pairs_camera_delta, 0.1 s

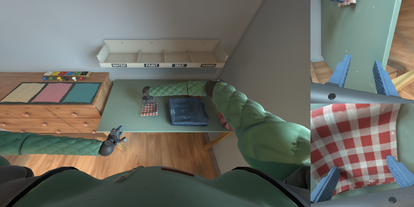R -65 26 1039, 0 61 79, -100 0 0, 87. L -270 207 812, 9 -27 96, -10 95 28, 42. Base. Head 0 52. Camera 1621, 0 -61 -79

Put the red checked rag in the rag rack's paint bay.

R: position x=-1 y=+2 z=+3 | L: position x=+1 y=+10 z=+0 rotation rx=+1.9 ry=+0.1 rz=-0.1 | base forward=+0 left=+0 turn_left=+0.0
